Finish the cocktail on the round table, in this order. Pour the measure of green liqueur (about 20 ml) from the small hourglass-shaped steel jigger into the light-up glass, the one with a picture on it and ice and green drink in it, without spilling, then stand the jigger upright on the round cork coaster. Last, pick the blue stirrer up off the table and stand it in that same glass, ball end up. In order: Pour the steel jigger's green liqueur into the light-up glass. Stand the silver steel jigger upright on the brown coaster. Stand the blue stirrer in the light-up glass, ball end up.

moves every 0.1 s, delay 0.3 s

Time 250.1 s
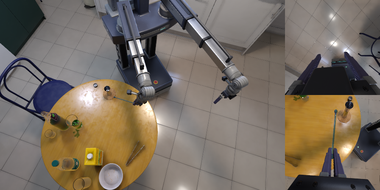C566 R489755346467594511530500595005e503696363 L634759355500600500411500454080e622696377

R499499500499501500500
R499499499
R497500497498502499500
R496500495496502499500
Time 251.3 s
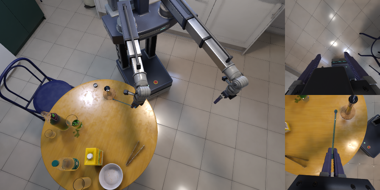C566 R486757340472596502538509592005e498696364 L634759354500600500411500454080e622696377

R485499483488508495500
R484498483488509495500
R483497482487510495500
R482495481486511495500
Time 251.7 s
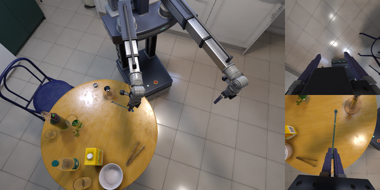C566 R482757334477597492548519585005e492696364 L634759354500600500411500454080e622696377

R481494481486511494500
R480493482486511494500
R478491482486512494500
R477490483485512493500
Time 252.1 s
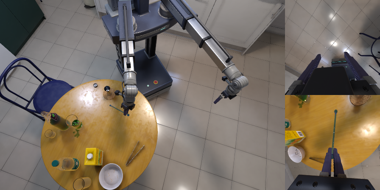C566 R475756327482596478561529574005e484696366 L634759354500600500411500454080e622696377

R475488483485512493500
R475487484485512493500
R473485484484513493500
R471484485484513493500
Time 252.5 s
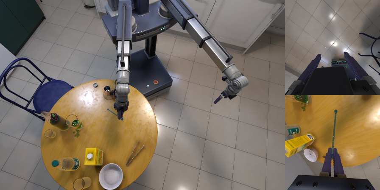C566 R466754319486592462575535557005e475696368 L634759354500600500411500454080e622696377

R470482487484513493500
R469481488484512493500
R468480490484512493500
R468480492485512493500
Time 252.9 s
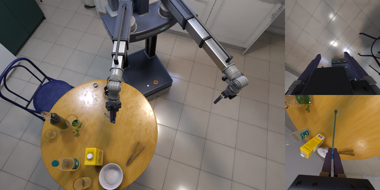C566 R456749313487583446586536535005e465696371 L634759354500600500411500454080e622696377

R468479495485512493500
R467479497485512493500
R467478499486511494500
R467478500486511494500
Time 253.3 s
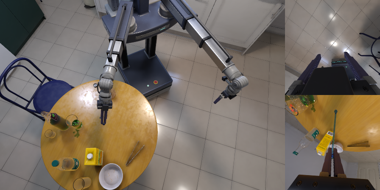C566 R443742308485572432594532513005e457696375 L634759354500600500411500454080e622696377

R467478502486510494500
R466478503486510494500
R467478505487510495500
R469479507488509496500
